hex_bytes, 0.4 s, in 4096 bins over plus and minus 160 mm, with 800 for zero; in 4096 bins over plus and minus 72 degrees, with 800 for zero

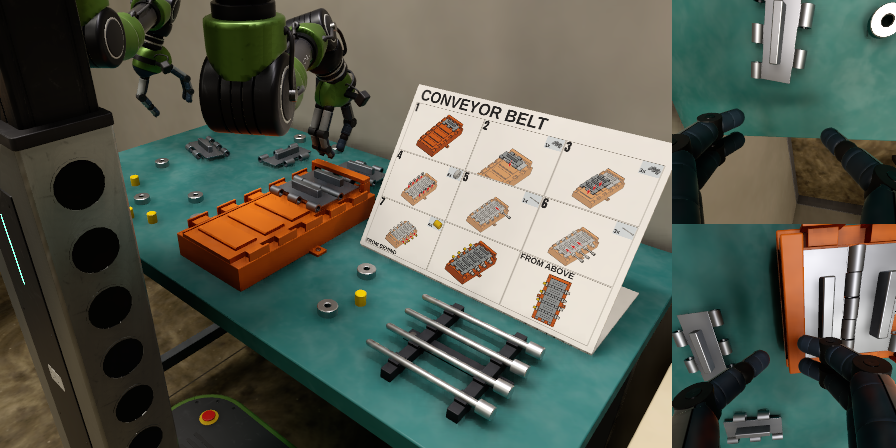R -5 425 1056, -3 100 -4, -65 -5 -76, 25, tips 0 -22 145, 12 21 147, -12 20 147. L -410 427 1349, 20 96 20, -79 27 -55, 69, tips 0 42 146, 12 -43 147, -12 -43 147. Base. Camera 1379, 0 50 87, 100 0 0

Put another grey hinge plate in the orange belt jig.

71B3CD8647FB7FA7E1C958007F1801800811801800800800AC36C890583D83C810B8C8007428068008BC8068008BC806800800800
